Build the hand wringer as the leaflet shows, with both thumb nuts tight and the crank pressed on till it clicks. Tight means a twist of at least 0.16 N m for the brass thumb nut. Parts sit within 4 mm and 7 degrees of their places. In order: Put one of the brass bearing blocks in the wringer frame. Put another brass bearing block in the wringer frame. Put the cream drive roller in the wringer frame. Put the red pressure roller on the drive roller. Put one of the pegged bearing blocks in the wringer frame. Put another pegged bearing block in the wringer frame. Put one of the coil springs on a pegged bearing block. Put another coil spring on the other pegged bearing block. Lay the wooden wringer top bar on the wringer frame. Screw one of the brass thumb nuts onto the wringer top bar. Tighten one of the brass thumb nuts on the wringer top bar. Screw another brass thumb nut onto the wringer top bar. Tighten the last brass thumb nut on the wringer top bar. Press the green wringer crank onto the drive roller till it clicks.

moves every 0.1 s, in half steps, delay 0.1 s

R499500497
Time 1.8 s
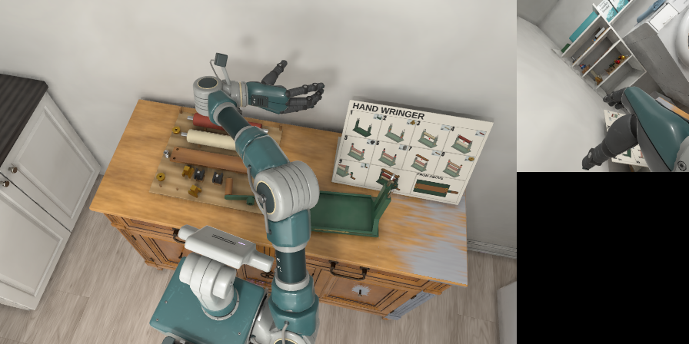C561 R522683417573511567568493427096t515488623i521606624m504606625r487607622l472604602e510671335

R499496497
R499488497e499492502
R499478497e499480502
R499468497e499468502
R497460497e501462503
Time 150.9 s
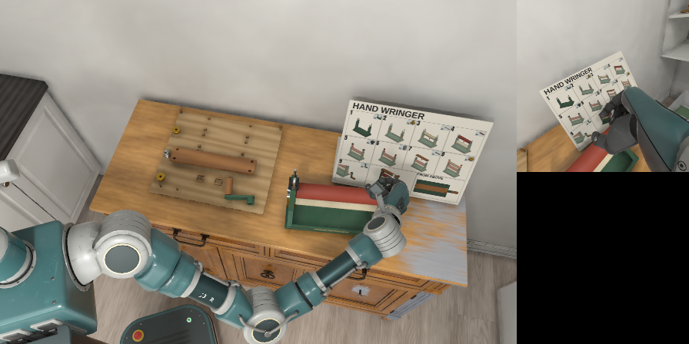C561 R569741377471566569591495542016t515525624i515569626m506544574r490540566l479539560e494734288

R392496551499484491500
R393500549499484491500
R393504549499484491500
R391508548499484491500
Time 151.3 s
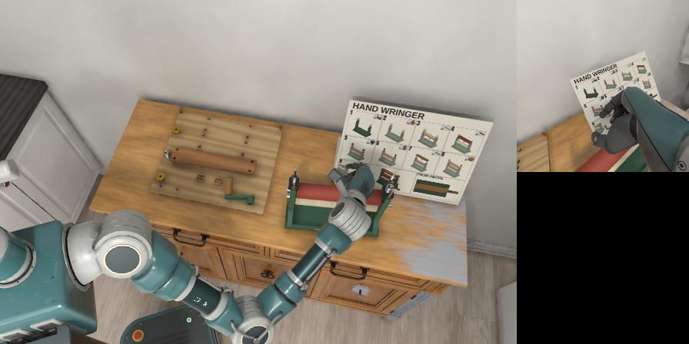C561 R548741387468569565585490551016t515525624i515569626m506544574r490540566l479539560e488739286

R391508548497484491500
R392512546496484492500
R394514547496484492500
R394518547496484492500
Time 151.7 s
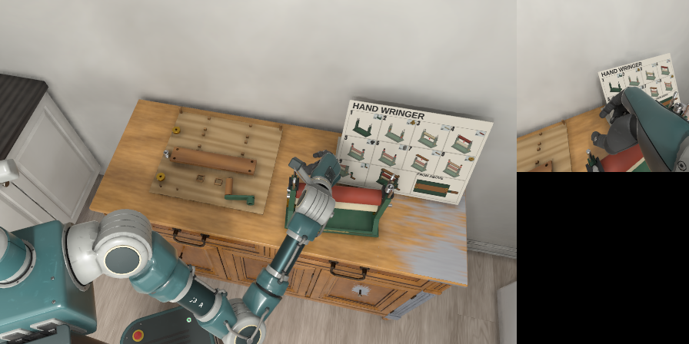C561 R527743396466572560579487560016t515525624i515569626m506544574r490540566l479539560e483743286

R394520547496484492500
R394524545495484494500
R394526545495482494500
R397528543494482494500
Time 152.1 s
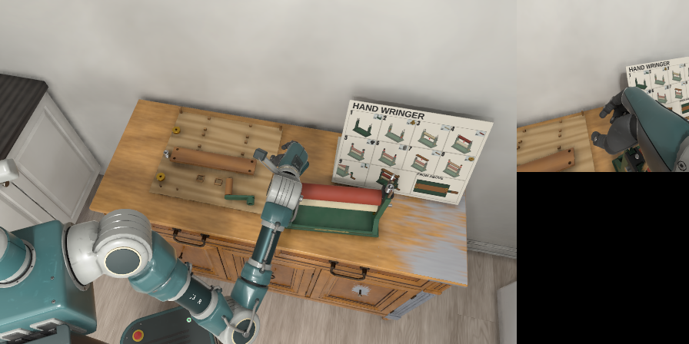C561 R506747405463576554571485569016t515525624i515569626m506544574r490540566l479539560e480747290

R397530543494482494500
R397534543494482494500
R397536543494482494500
R399538542493482496500
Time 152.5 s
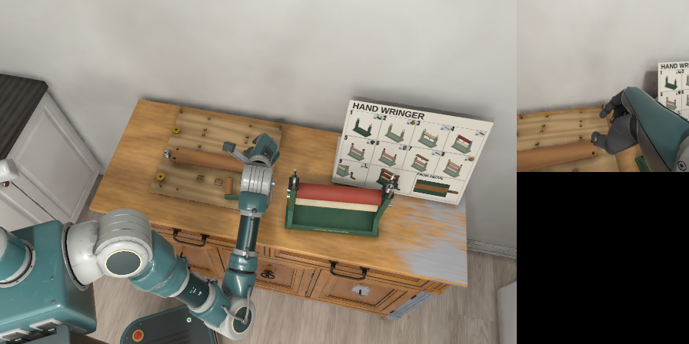C561 R485754414460579546561485578016t515525624i515569626m506544574r490540566l479539560e477751297

R400540540493482496500
R402544541493482496500
R402546539493482496500
R402548539492480498500
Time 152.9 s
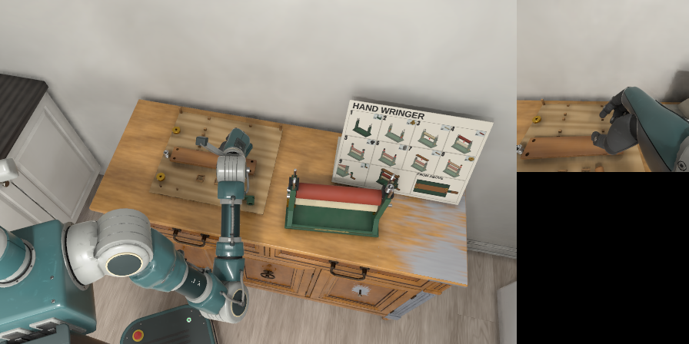C561 R466763422458583537550487586016t515525624i515569626m506544574r490540566l479539560e473754306

R403550537492480498500
R407554538494480498500
R407556538494480500500
R409558537494480500500
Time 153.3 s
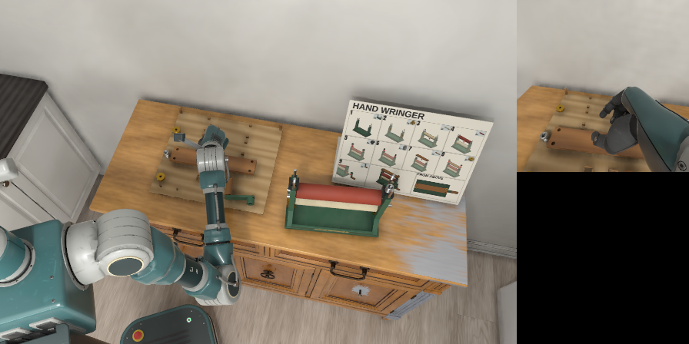C561 R446773430455585527538491592016t515525624i515569626m506544574r490540566l479539560e468757316

R410560535492478500500
R415564532492478500500
R419564532494480500500
R432560525496484501500
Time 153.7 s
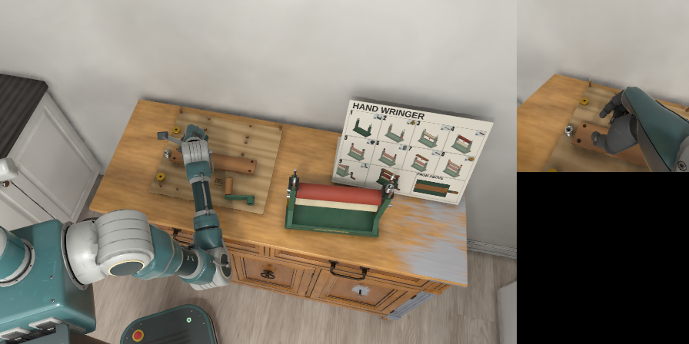C561 R429786437452586514523497597016t515525624i515569626m506544574r490540566l479539560e462758326

R447552515496486501500
R467536506497492501500
R485518502499496502500
hold
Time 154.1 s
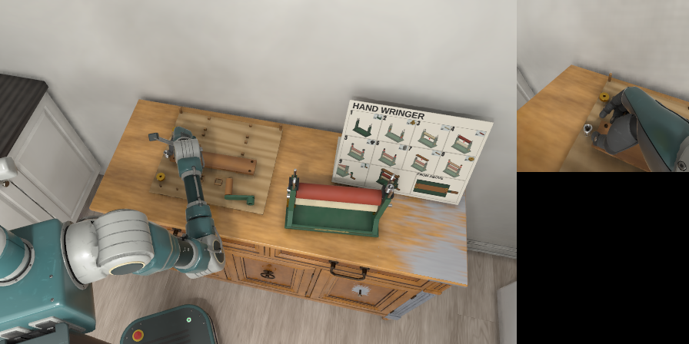C561 R419796441450586508515500599016t515525624i515569626m506544574r490540566l479539560e459758331

hold
hold
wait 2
R499498496
R500498494
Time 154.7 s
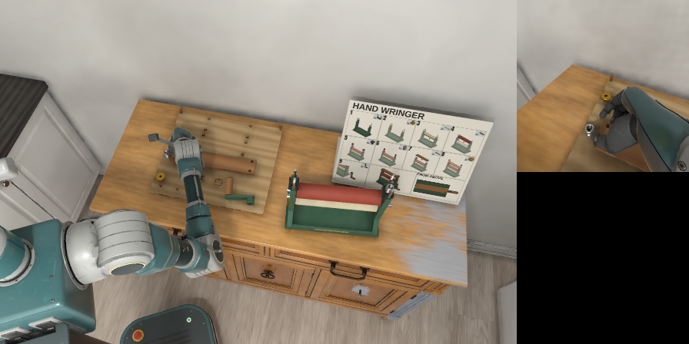C561 R419796441450586508515499599016t515525624i515569626m506544574r490540566l479539560e459758331

hold
hold
hold
R494512500
R485526500
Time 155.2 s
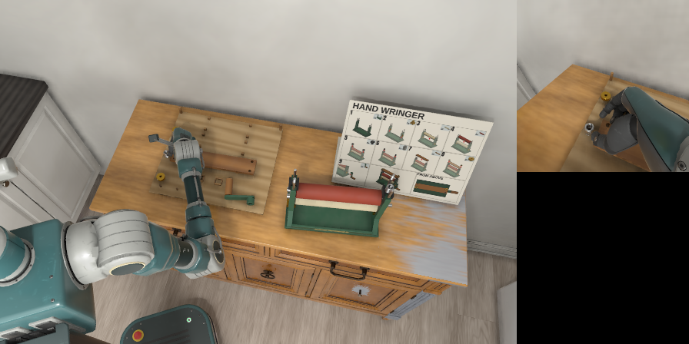C561 R419796440450586508515499599016t515525624i515569626m506544574r490540566l479539560e459758331

R479536500
R477538499501500498500
R479534500
R484524499
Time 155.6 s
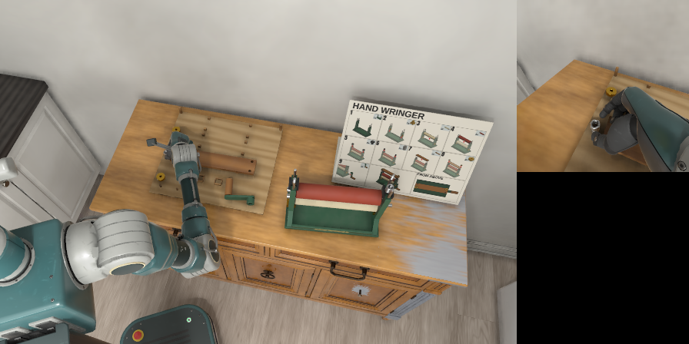C561 R415804441450587508515500599016t515525624i515569626m506544574r490540566l479539560e455759331

R492510500
hold
hold
hold
Rt500505500i500494500
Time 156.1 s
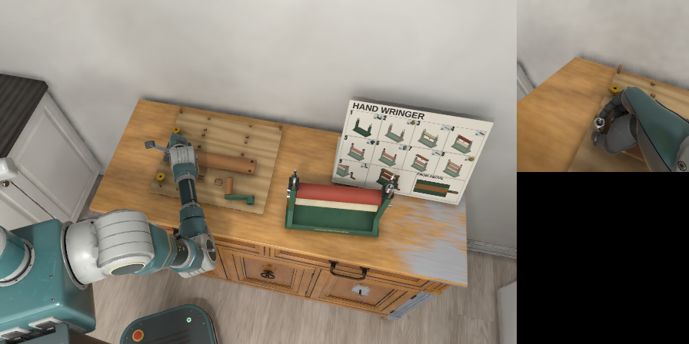C561 R414806441451587508515499599016t515525624i515569626m506544574r490540566l479539560e454759332

hold
Ri500494500
Rt500504500i500494500
Rt500504500i501494500
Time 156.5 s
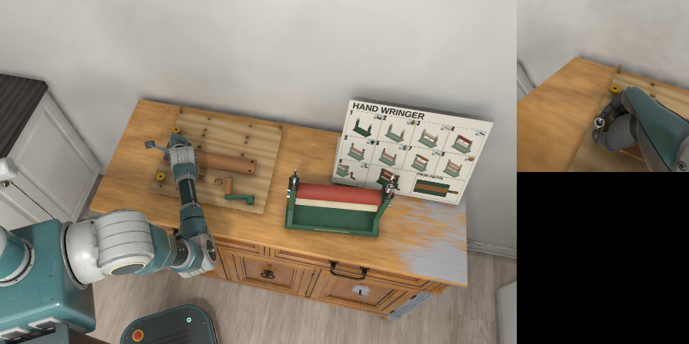C561 R414806441451587508515499599008t515530624i515562626m506544574r490540566l479539560e454759332

Rt500502499i500496498
Rt500508498i501491497m500500498r500500498l500500498
Rt501513496i502487495m500500497r500500497l501500497
Rt501515495i502487495m500500497
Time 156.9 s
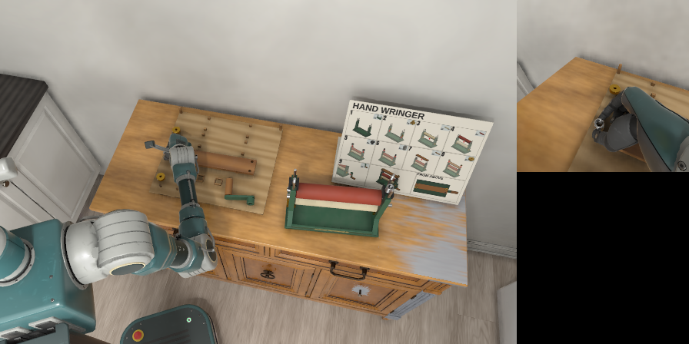C561 R414806441451587508515499599007t515530624i516560625m506544572r490540564l479539558e454759332

R499496497t501516495i502486495m500500497r500500497l501501497
R499492497m500500497r500500497
R499484497t501514496m500500497l500500498
R501472498m500500497r499500497l500500498
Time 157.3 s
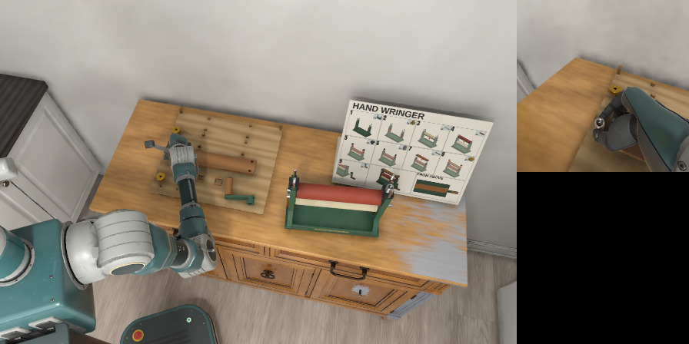C561 R414804441451587508515499599006t515531624i516560625m507544569r491540561l479540555e454759331

R513458493500506500500
R534442483499514502500t502515496m500500497r500501497l500501498
R558436470497520503500
R577438461497524501500m500500497r500501498l500501498
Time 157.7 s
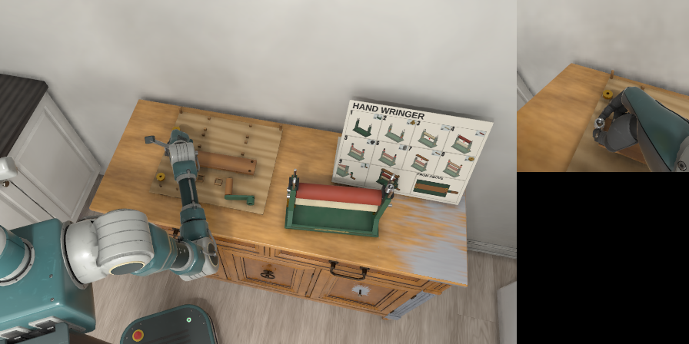C561 R420794438450586511523500597006t515531624i516560625m507544565r490541558l479540553e457760327

R584442457497526501500
R589446456497526501500
R589448454497524501500m500501499r500501499l500501499
R590450452497524501500
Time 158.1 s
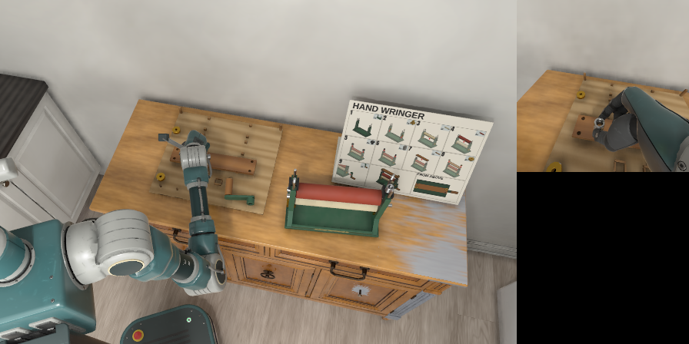C561 R438783430452586519540502592006t515531624i516560625m507545563r490542557l478541551e462759317

R590450452497526501500
R588450452498526499500
R588450452498526499500
R588452452498526499500
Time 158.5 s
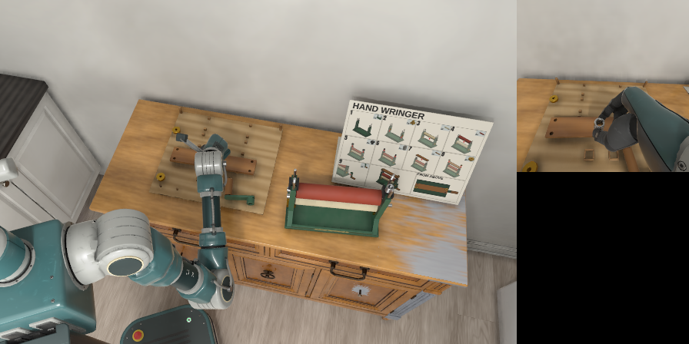C561 R457774421456586526555504583007t515531624i516560625m507545563r490542556l478542551e467757308

R588452452498526499500
R589450450501526498500
R589448450501526498500
R586448451501526498500
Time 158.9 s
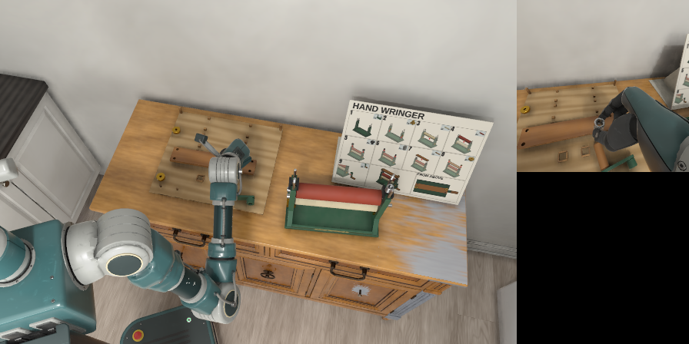C561 R475764412461586533570503572007t515531624i516560625m507545563r490542556l478542551e470755300

R586448453499526497500
R586450451499526497500
R586448451501526498500
R584448451501526498500
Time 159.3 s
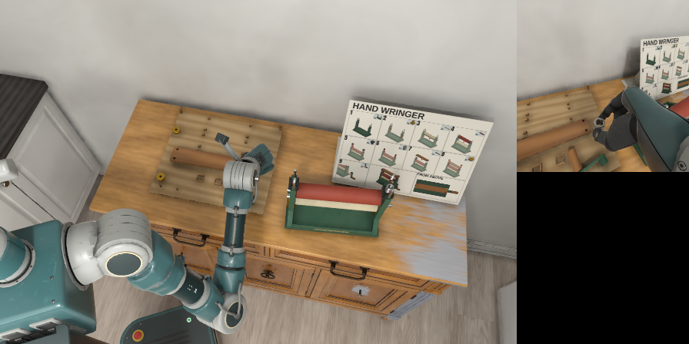C561 R493754402469586540581503558007t515531624i516560625m507545563r490542556l478542551e473753296

R584446453501526498500
R584448453501524498500e530480492
R586450453501526496500
R588452452501526496500
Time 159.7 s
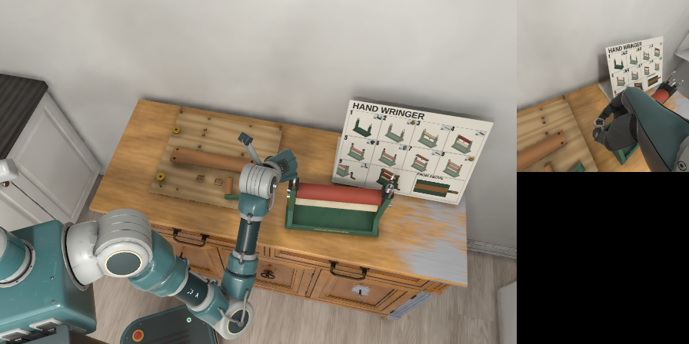C561 R511744393477586545590501543007t515531624i516560625m507545563r490542556l478542551e478749294

R573482460501522496500
R544532474501514498500
R516570488
R501572496
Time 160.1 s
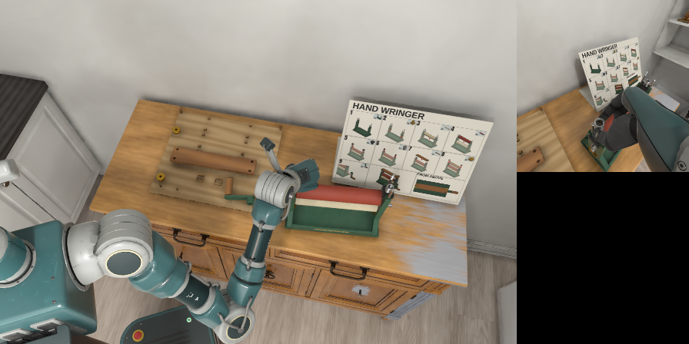C561 R522747387483586548594500533007t515531624i516560625m507545563r490542556l478542551e476750291

R498550499501502498500
R497524501
hold
hold
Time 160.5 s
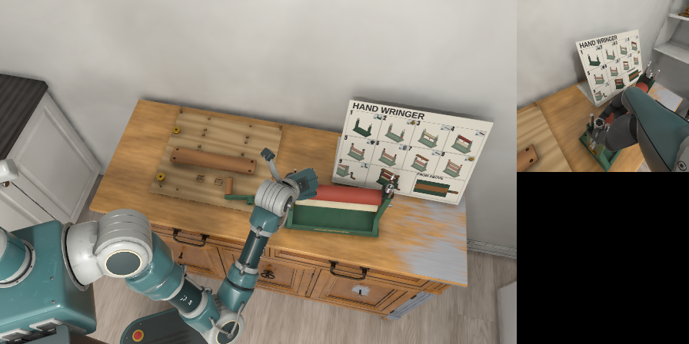C561 R522754387484586548595500532007t515531624i516560625m507545563r490542556l478542551e471752290

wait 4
R497498501
hold
hold
hold
R497504501
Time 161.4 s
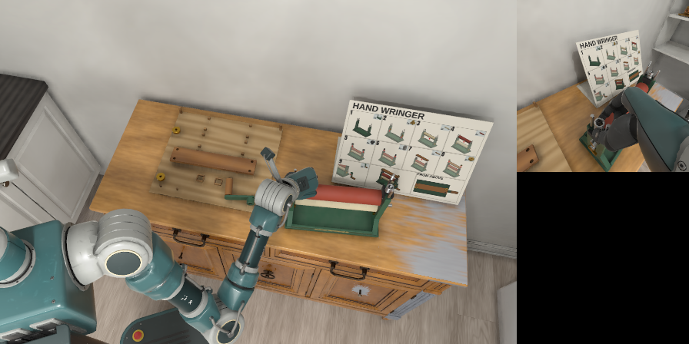C561 R522754387484586548595500532007t515531624i516560625m507545563r490542556l478542551e472752290

R499506502498500499500
R497508501
R498506499
R498508499
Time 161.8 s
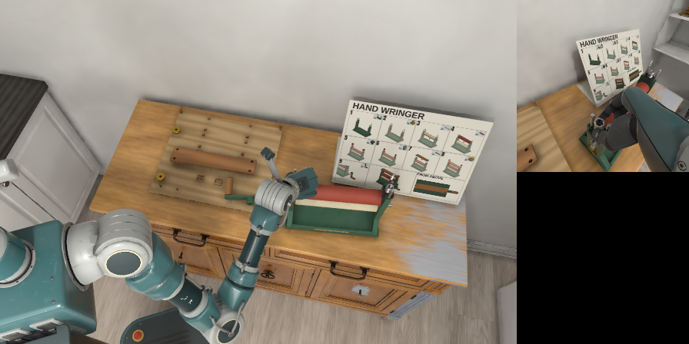C561 R522755388484587547595500532007t515531624i516560625m507545563r490542556l478542551e471752290

R498510499
R498512499
R498512499
R498508499
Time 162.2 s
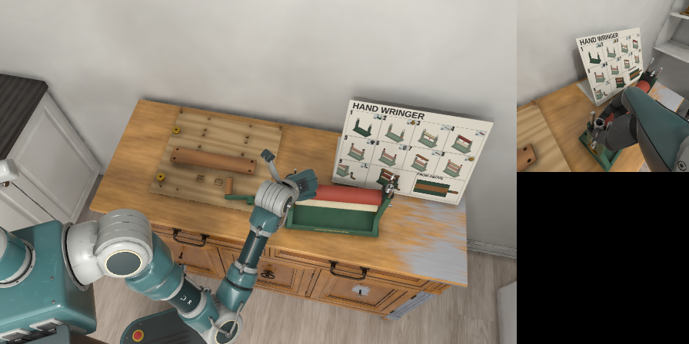C561 R522758388484587547595500532007t515531624i516560625m507545563r490542556l478542551e470752290

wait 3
Rt501508498i501493498
Rt499500500i500499500
Rt500499500i500501500
Rt500498500i500501500
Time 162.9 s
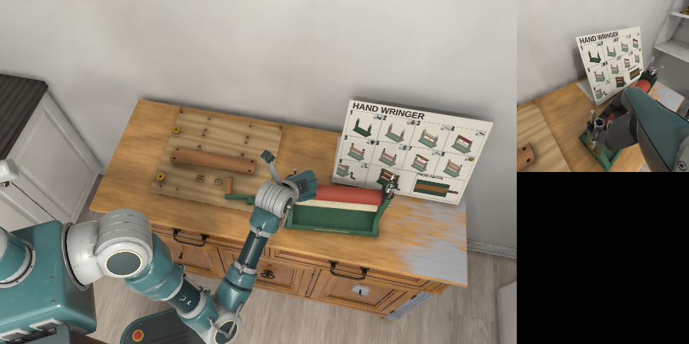C561 R522758388484587547595500532008t515530625i515561626m507545563r490542556l478542551e470753290

Ri500502500
Rt501498500i500503500
Rt500496500i499505500m500498503r500500503l500499503
Rt500497500i500504500m500499503r500499504
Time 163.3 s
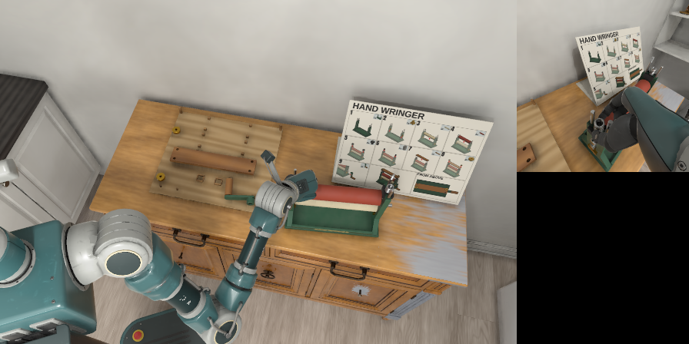C561 R522758388484587547595500532012t515528625i515564626m507545563r490542556l478542551e470753290

Ri500503500m500499507r500497505l501498506
Rr500499505l500499503
Rr500500504l500500503
Rm499500502r500501503l500500502
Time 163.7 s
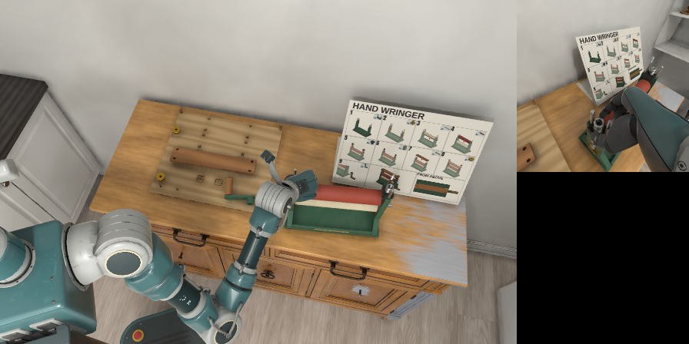C561 R522758388484587547595500532016t515525625i515568626m507544570r490540563l478540556e470753290

R501492490m499500502r500500502
R510476476m500500502r500500502l500500501e516486482
R517462459m500500502l500500501
R522454450m500500502
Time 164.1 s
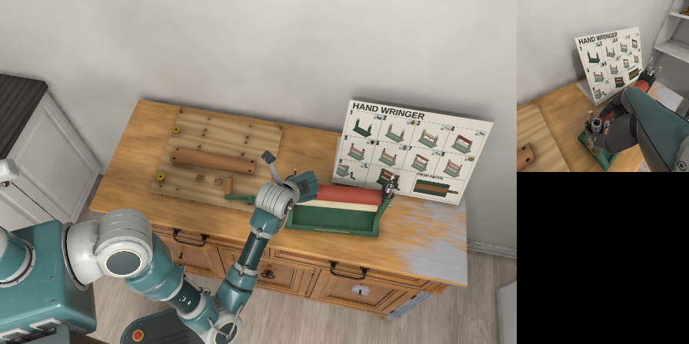C561 R524755385484587547595500532016t515525625i515569626m506543572r490540565l478540558e472750287

R517464457m500500502l501499501
R506480479
R499494496
hold
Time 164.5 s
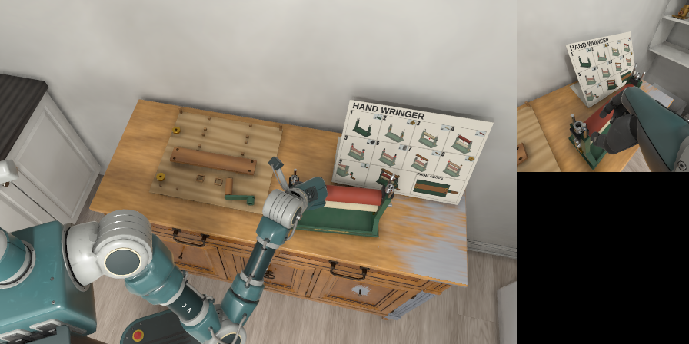C561 R527749378484587547595500532016t515525625i515569626m506543574r490541566l479539559e473749284

hold
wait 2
Rt500499500i500502500m500500501
Rt500491501i500511501m499501511r499500503l500500501
Rt500478502i501520502m498510532r499501525l501498514
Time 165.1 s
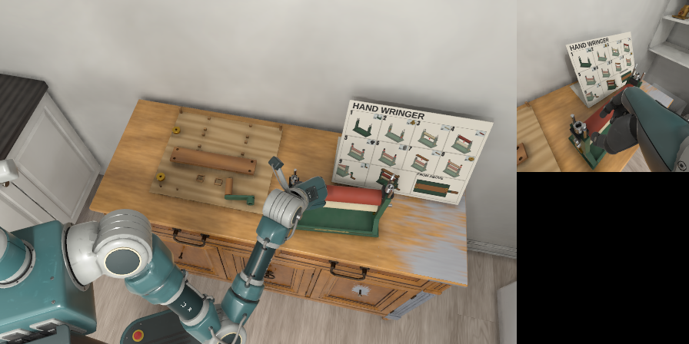C561 R527749378484587547595500532020t515523625i515572626m506543577r490540567l479539559e473749284

Rt500470500i502530499m497538546r496526551l499509538
Rt500472497i503523498m498559537r496558549l494540546
Ri505516497m500551517r498558528l492564527
Rm501527502r501540504l492553504
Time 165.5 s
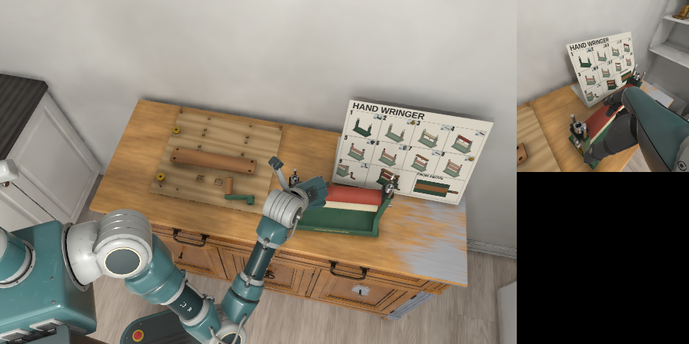C561 R527749378484587547595500532095t515490624i519603625m504597626r486590623l474576610e473749284

Rm500509499r501517498l499525494
Rl501508496
R490502514498494499500t500505501i500491501m500494500r500494500l501495502
R474506536497486497500t500511501i500485501m500488500r500488500l500493503
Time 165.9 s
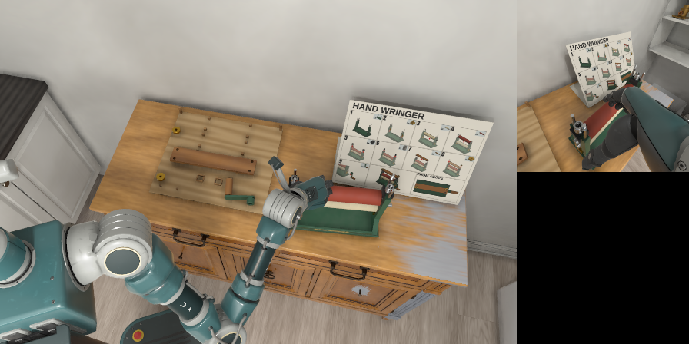C561 R526750378484587547594500533096t515489623i521603625m504604625r487604622l472600605e474748284

R456512562495476494500t500515501i500486501m500488500r500488500l500492504
R442520578493470489500t500513500i500495500m500488500r500489500l500494502
R435526589491466489500t500505500i500495500m500495500r500495500
R430528591491466489500t500504500m500496500r500496500
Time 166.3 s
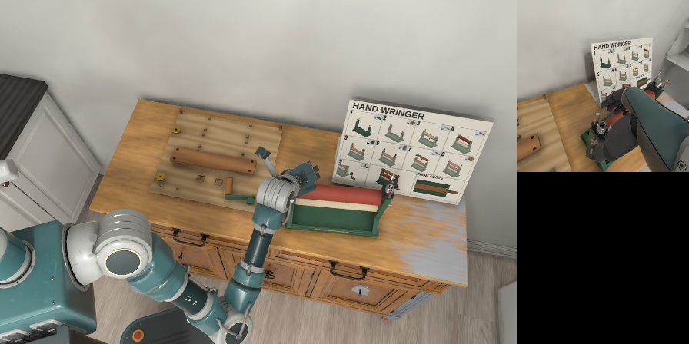C561 R516754392481590539586497551070t515504624i521590625m504589625r487589622l473588610e478748291

R427530588491466487500t500506500m500499500
R424534583490464486500t500502500m500498500e528492551
R420538578490464486500l500503499e528492553
R419542573490466486500l499504499e522494557
